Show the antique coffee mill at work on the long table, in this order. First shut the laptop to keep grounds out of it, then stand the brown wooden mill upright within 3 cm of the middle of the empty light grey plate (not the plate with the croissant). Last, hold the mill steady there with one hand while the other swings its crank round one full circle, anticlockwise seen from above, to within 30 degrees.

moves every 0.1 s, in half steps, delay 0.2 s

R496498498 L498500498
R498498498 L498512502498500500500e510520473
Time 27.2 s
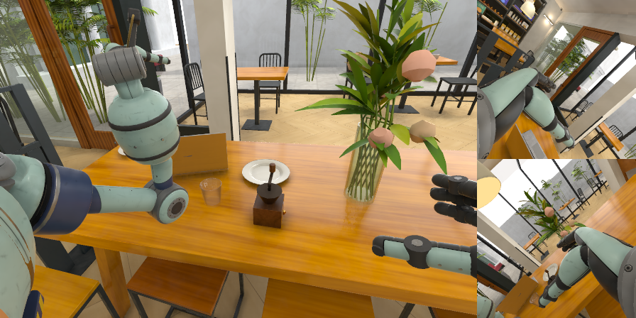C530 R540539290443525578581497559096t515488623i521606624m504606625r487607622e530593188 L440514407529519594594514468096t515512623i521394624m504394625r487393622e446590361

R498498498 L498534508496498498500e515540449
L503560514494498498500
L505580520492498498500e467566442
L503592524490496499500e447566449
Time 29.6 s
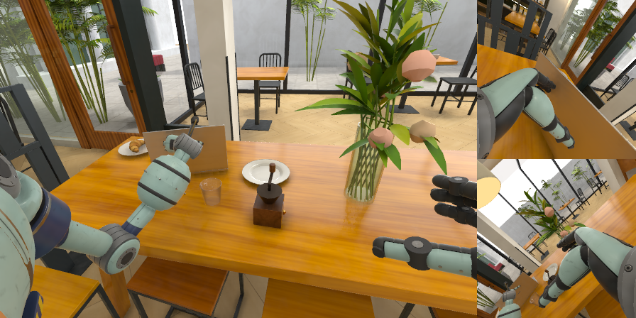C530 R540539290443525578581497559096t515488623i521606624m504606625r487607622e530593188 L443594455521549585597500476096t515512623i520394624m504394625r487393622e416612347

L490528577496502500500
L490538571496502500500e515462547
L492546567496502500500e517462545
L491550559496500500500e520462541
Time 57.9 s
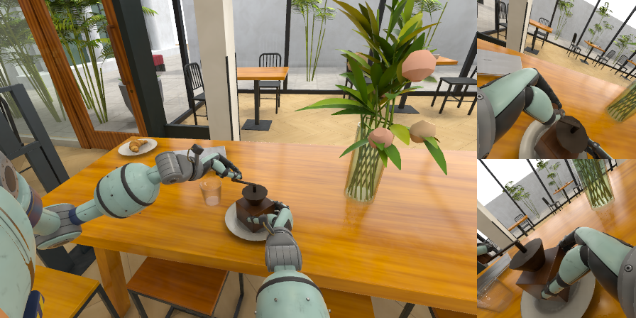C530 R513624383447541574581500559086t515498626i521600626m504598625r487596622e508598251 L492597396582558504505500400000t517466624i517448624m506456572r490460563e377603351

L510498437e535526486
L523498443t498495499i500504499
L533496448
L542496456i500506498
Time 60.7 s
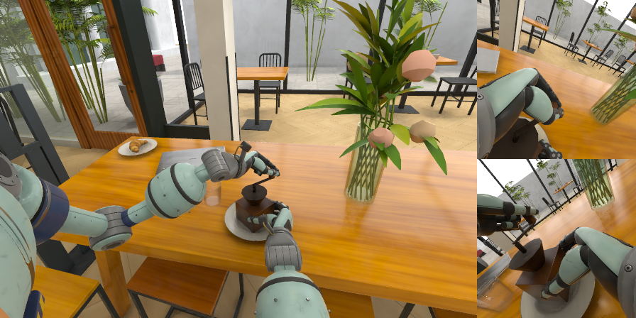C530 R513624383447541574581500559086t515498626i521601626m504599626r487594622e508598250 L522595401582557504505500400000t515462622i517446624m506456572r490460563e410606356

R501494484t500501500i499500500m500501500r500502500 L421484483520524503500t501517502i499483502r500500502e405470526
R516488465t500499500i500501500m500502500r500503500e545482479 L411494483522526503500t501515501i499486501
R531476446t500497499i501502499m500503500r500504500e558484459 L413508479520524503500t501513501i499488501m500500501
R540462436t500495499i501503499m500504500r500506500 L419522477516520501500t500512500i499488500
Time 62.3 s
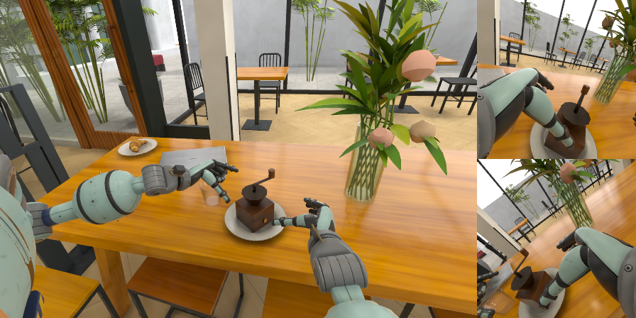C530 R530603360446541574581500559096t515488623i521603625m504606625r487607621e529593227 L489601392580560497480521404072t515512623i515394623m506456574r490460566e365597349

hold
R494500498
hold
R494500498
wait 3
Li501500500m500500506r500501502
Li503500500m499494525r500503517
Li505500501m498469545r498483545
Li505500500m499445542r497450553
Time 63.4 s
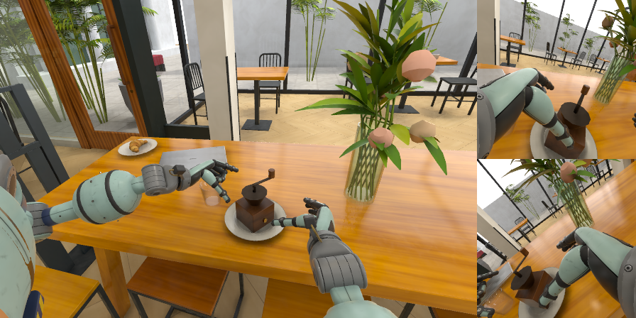C530 R530603360446541574581500559096t515488623i521604625m504606625r487607621e529593227 L489601392580560497480521404071t515512623i516394624m505457583r490462570e365597349

Lm500450524r498434536
Li501500500m499470506r500455512
Lm499484500r500480499
Lr500491498
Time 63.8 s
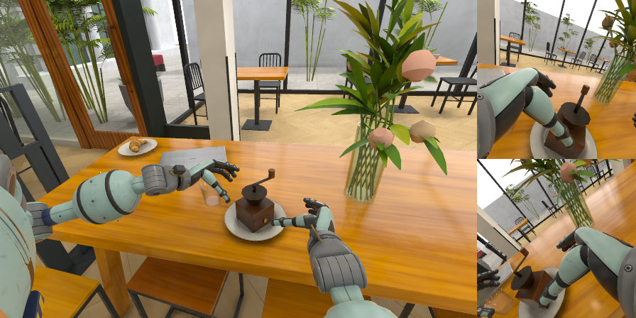C530 R530603360446541574581500559096t515488623i521604625m504606625r487607621e529593227 L489601392580560497480521404096t515512623i521394624m505402625r488402623e365597349

hold
Lt500501500m500499500
hold
hold
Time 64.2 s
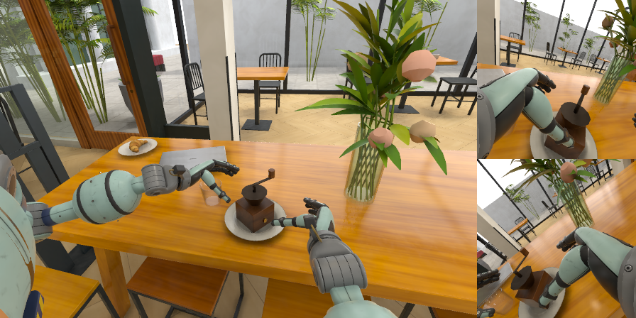C530 R530603360446541574581500559096t515488623i521604625m504606625r487607621e529593227 L489601392580560497480521404096t515512623i521394624m504394625r488394621e365597349

hold
L508506500500500498500
L518516499
L528524498500502498500
L534526498
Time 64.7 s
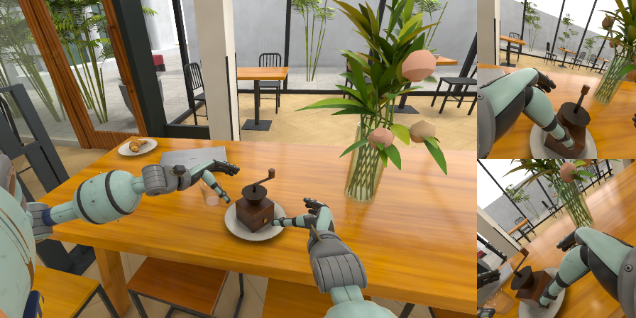C530 R530603360446541574581500559096t515488623i521604625m504606625r487607621e529593227 L490602392580559497480521404096t515512623i521394624m504394625r488394621e367598349

L536526498502500496500
L536526496
L530524496
L526518499500500498500
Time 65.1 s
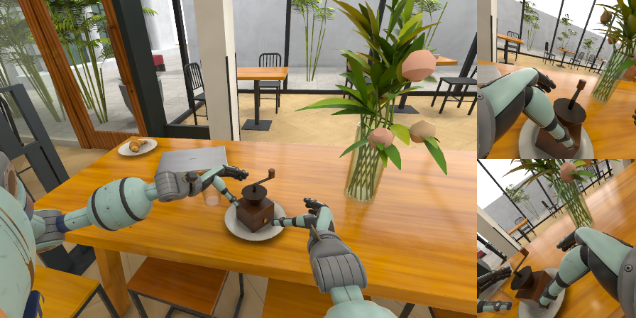C530 R530603360446541574581500559096t515488623i521604625m504606625r487607621e529593227 L498608393581558497480522404096t515512623i521394624m504394625r488394621e374604347

L520516499
L514514497
L508506498
Le519500513
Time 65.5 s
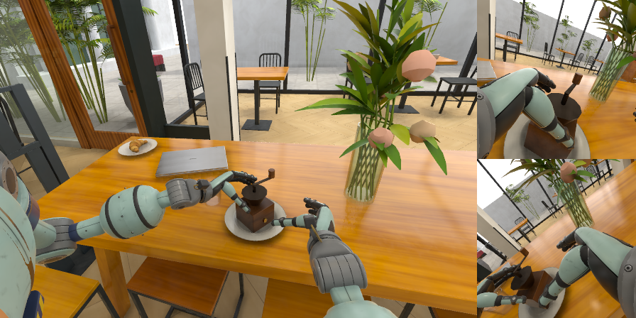C530 R530603360446541574581500559096t515488623i521604625m504606625r487607621e529593227 L504612392582557497481522404096t515512623i521394624m504394625r488394621e380607346

hold
L496498500
Lt500498501i500507502m500502500r500502500
Lt500495501i500510501m500505500r500505500
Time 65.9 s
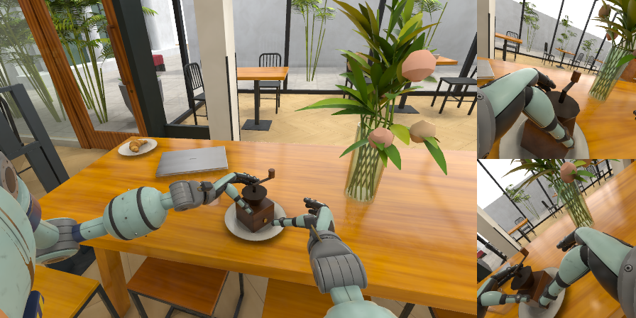C530 R530603360446541574581500559096t515488623i521604625m504606625r487607621e529593227 L505612392582557497481522404096t515512623i521394624m504394625r488394621e380607346

Li500509501m500505500r500505500
Lt500495501i500505500m500505500r500505500
Lt500494500i500505500m500505500r500505500
Lt500494500i500506500m500505500r500505500
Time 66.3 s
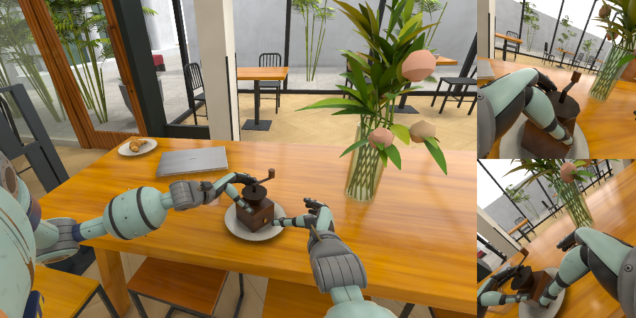C530 R530603360446541574581500559096t515488623i521604625m504606625r487607621e529593227 L504612392582557497481522404091t515508624i521404625m504399625r488399621e380607346

Lt500495500i500501500m500505500r500505500
Lt500494500m500505500r500506500
Lt500494500m500505500r500506500
Lt500494500m500505500r500506500
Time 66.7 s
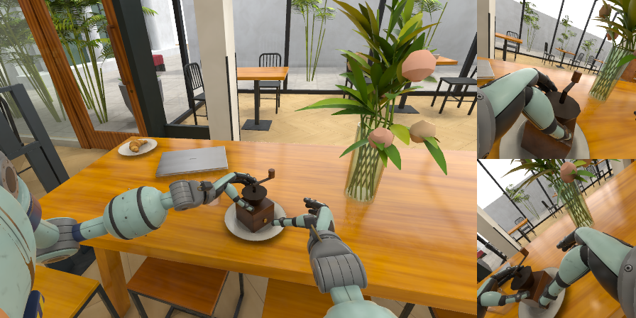C530 R530603360446541574581500559096t515488623i521604625m504606625r487607621e529593227 L505612393582557497481522404081t515501624i521405625m504405625r488405621e380607347

Lt500495500m500505500r500505500
Lt500495500m500505500r500505500
Lt500495500m500505500r500505500
Lt500495500m500505500r500505500
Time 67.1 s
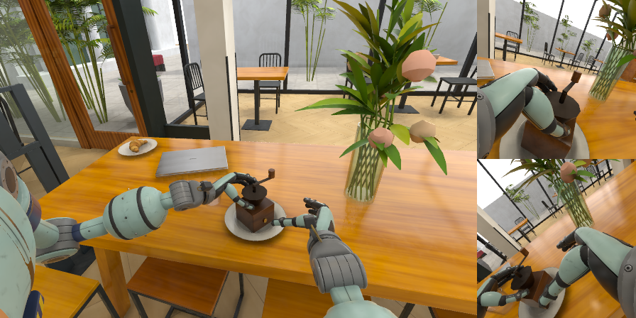C530 R530603360446541574581500559096t515488623i521604625m504606625r487607621e529593227 L504612393582557497481522404071t515494624i521404625m504411625r488412621e380607347

Lt500495500m500505500r500505500
Lt500496500m500505500r500505500
Lt500493500i500507501m500502500r500499500
Lt501476497i500517501m500506499
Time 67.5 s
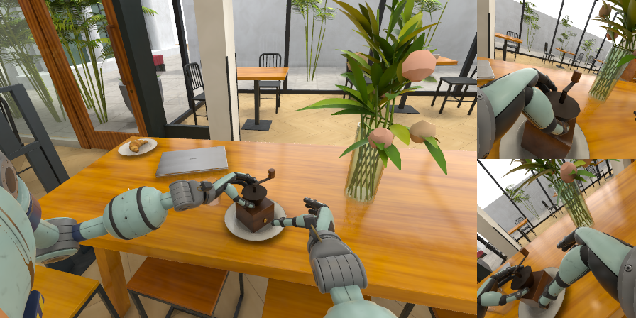C530 R530603360446541574581500559096t515488623i521604625m504606625r487607621e529593227 L504612393582557497481522404064t515489624i521404625m504416625r488418621e380607347

Lt503460490i500526500m500511498
Lt504457487i500528499m500513497
Lt504457486i499530498m501514497
Li499531498m501514497r500502500
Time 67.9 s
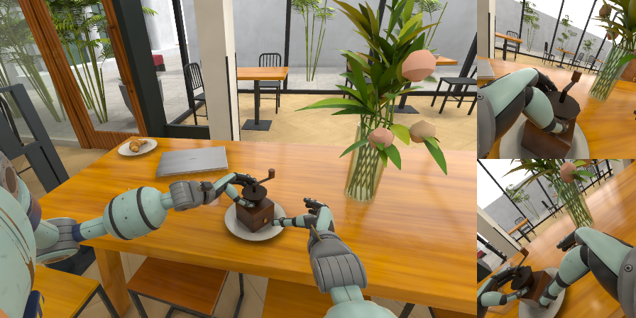C530 R530603360446541574581500559096t515488623i521604625m504606625r487607621e529593227 L504613392582557497481522404059t515485624i521406625m503418625r488417621e380607346

L498496500502502498500
hold
hold
hold
hold
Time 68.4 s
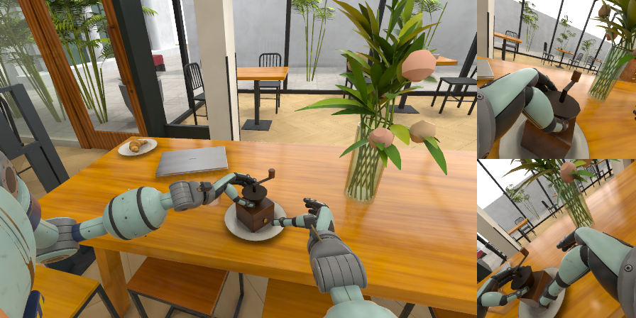C530 R530603360446541574581500559096t515488623i521604625m504606625r487607621e529593227 L504613392582557496480522404058t515486624i520406625m503418625r488419621e380607347

hold
L496496498
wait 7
L496494498t502458486
hold
hold
L499494514502498500500
L504494534502494500500
L509494554502492500500
L512494563502492500500
L512494569502490500500
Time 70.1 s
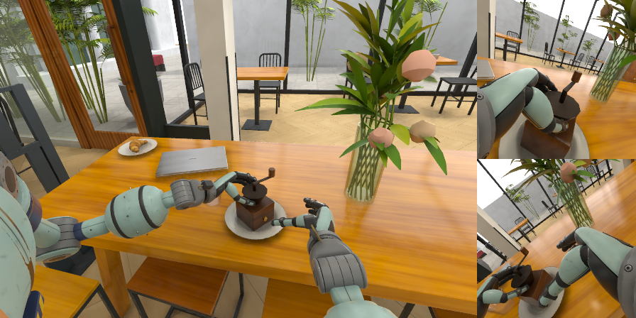C530 R530603360446541574581500559096t515488623i521604625m504606625r487607621e529593227 L505612397582557498483522404058t513486624i520407625m503418625r488419621e383607349

L512494573502490500500t506457486i500529498
L514496577502488500500
L514496577502488500500
L514496575502490500500e562488530
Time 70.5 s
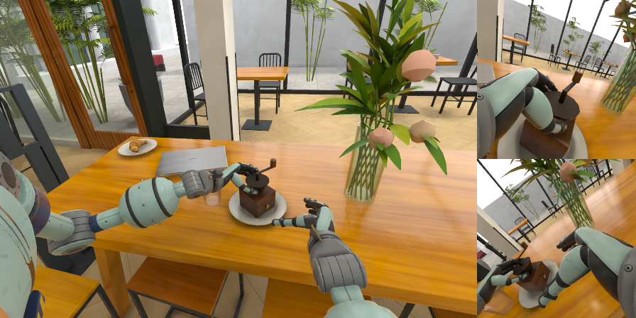C530 R530603360446541574581500559096t515488623i521604625m504606625r487607621e529593227 L509612412582557503489522403058t513486624i521408625m503419625r488419621e390605354

L514496575502490500500e562484532
L512496575502488500500e566486528
L514496575502488500500t506456486i499528498e572486526
L514496575502488500500e573484524
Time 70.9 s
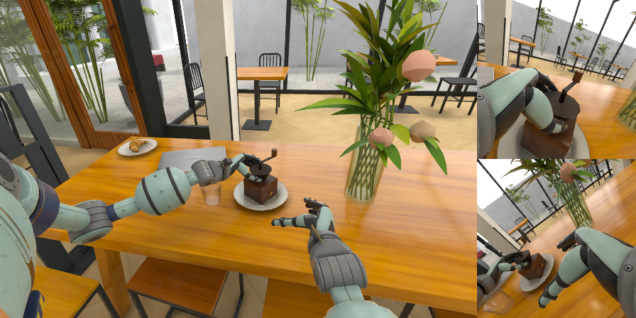C530 R530603360446541574581500559096t515488623i521604625m504606625r487607621e529593227 L513612428581557509496522402058t513486624i521408625m504419625r488419621e399603360

L514496573502488500500e575480522
L512496569502490500500
L512496561502490500500
L509496554502490500500
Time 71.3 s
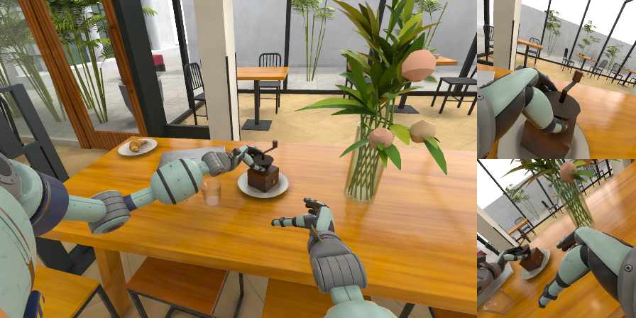C530 R530603360446541574581500559096t515488623i521604625m504606625r487607621e529593227 L516612445580557516504522402057t514486624i520408625m504419625r488419621e410599365

L507496548502492500500
L504494538502494500500
L501494526
L499494514
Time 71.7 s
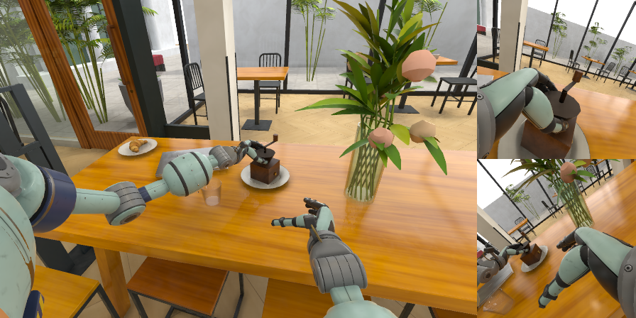C530 R530603360446541574581500559096t515488623i521604625m504606625r487607621e529593227 L518612456579557520509522403057t514486624i520408625m504420625r488419621e418595367

L496494504502498500500
hold
hold
Lt504466492i500521500m501508499
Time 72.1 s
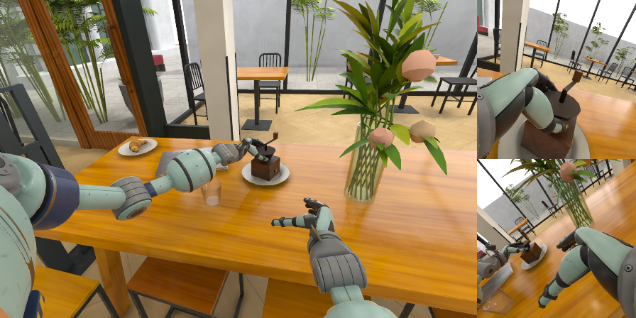C530 R530603360446541574581500559096t515488623i521604625m504606625r487607621e529593227 L519612459579558521510522403057t514486624i520408625m504420625r488419621e420594368

Lt501488499i500507501m500503500
Lt500501500i500499500m500499500
Lr500499500
Li500499500r500498500
L496498496t501499500m500499500
Lt501501500i500497500m500497500r500496500
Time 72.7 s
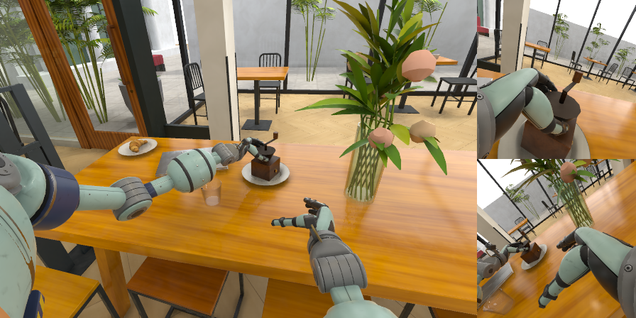C530 R530603360446541574581500559096t515488623i521604625m504606625r487607621e529593227 L519612459579557522510522403063t513490624i520406625m503418625r488417621e420594368

Lt501505500i500494500m500493500r500493500
Lt502511499i501492500m501490500r500491500
Lt501512500i501491499m501489500r500490500
Lt501511500m500490500r500489500
Lt500505500m500494500r500493500
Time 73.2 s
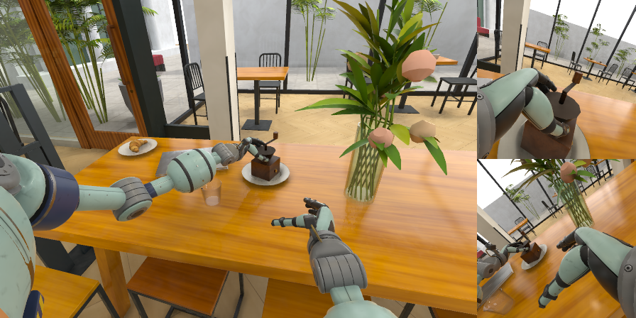C530 R530603360446541574581500559096t515488623i521604625m504606625r487607621e529593227 L519612459579557522510522403078t515498624i521398625m504409625r488409621e420594368

L494496496r500497500
L478486493
L459474488
L443462485i500501500
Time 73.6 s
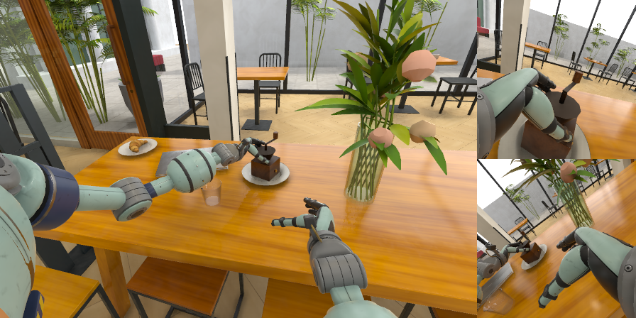C530 R530603360446541574581500559096t515488623i521604625m504606625r487607621e529593227 L518611459579557522510522403092t515505624i521394624m504402625r488401622e418594368

L435454482i500502501
L431444480i500502501e443486511
L429438480i500502501e441480513
L433436482500498498500i500503501e447476515
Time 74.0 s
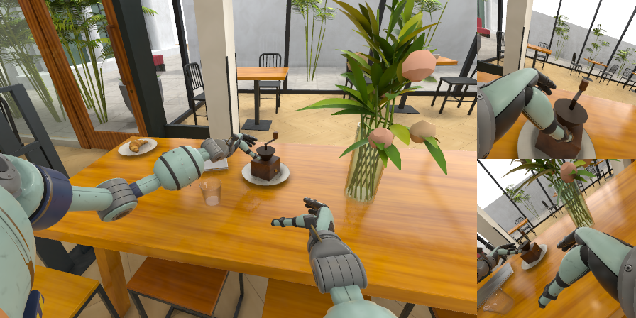C530 R530603360446541574581500559096t515488623i521604625m504606625r487607621e529593227 L507603456579557522511523403091t515505624i521396625m504402625r488401622e403594369

L439442483i500503500e455476513
L447450487i500503500e465476512
L453456489i500502500e475478509
L463466488i500501500
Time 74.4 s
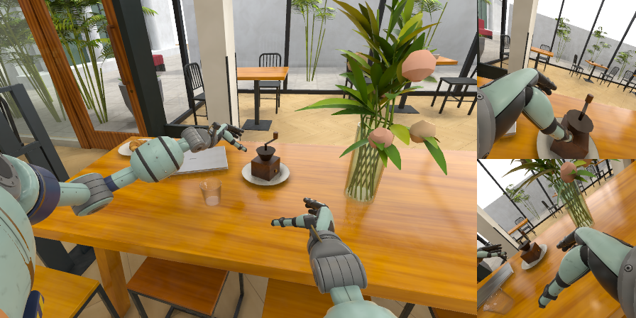C530 R530603360446541574581500559096t515488623i521604625m504606625r487607621e529593227 L495591452579557523511523403089t515505624i521400626m504402625r488401622e389589371

L469472490i500501500
L482486493
hold
hold
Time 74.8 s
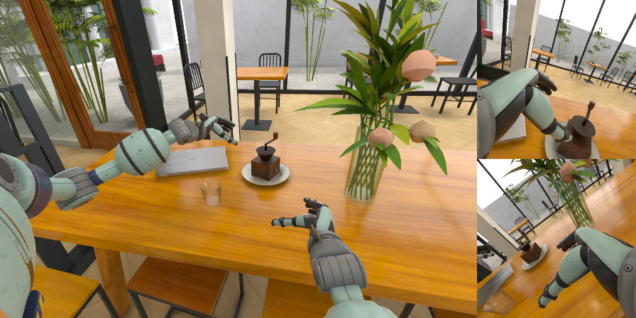C530 R530603360446541574581500559096t515488623i521604625m504606625r487607621e529593227 L488584450579557523511523403088t515505624i521402626m504402625r488401622e383586371

hold
L496498498
hold
hold
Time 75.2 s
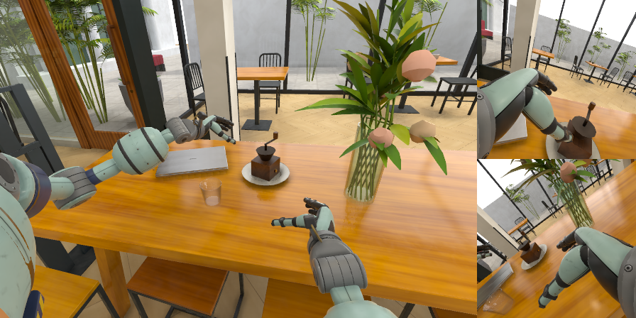C530 R530603360446541574581500559096t515488623i521604625m504606625r487607621e529593227 L488584450579557522511523403088t515505624i521402625m504402625r488401622e383586371

hold
hold
hold
hold
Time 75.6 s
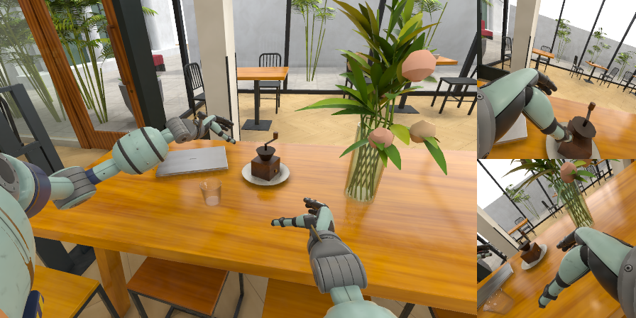C530 R530603360446541574581500559096t515488623i521604625m504606625r487607621e529593227 L488584450579557522511523403088t515505624i521402625m504402625r488401622e383586371

done
